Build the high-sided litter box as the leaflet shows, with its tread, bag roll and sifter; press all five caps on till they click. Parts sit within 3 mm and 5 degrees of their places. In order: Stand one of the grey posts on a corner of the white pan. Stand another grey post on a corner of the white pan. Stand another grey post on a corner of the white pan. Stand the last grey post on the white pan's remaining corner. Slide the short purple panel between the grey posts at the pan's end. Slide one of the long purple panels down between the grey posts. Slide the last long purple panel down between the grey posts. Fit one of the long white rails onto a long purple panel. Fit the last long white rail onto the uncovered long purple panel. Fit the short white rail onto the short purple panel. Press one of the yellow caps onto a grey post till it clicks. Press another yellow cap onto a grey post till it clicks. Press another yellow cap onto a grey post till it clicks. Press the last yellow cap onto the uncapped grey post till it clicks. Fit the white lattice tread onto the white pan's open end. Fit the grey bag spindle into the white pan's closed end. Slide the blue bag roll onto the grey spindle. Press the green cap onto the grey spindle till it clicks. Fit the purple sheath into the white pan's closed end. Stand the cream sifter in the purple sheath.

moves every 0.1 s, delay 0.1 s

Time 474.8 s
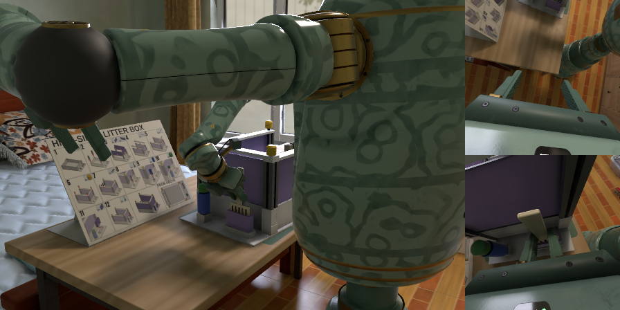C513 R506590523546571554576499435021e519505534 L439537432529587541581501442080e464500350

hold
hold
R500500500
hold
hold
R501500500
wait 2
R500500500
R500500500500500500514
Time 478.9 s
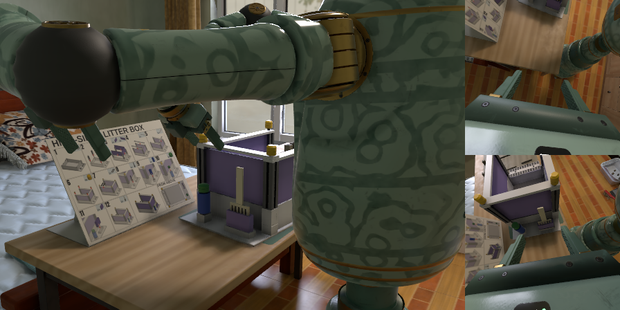C513 R486548500547570553576500435070e513479510 L438537432529587541581501442080e464500350

hold
hold
hold
hold
hold
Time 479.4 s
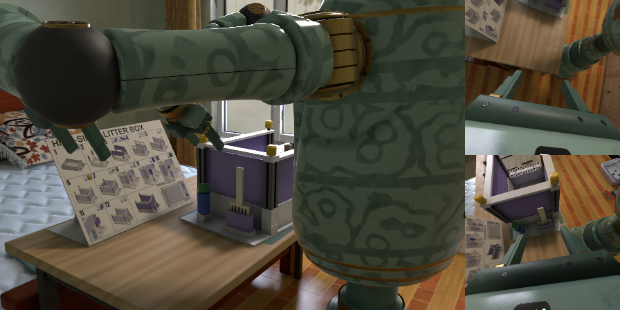C513 R486549500547570554576500435070e513479510 L438537432529587541581501442080e464500350

hold
hold
hold
hold
hold
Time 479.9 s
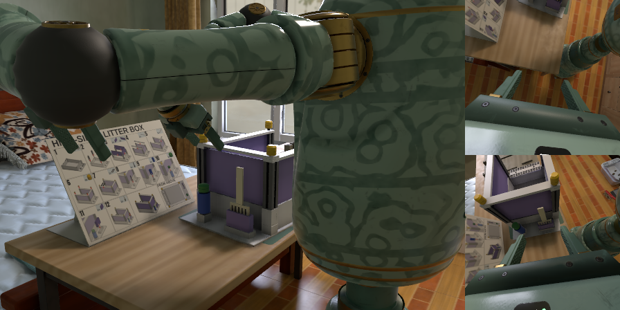C513 R486549500547570554576500435070e513479510 L438537432529587541581501442080e464500350

done
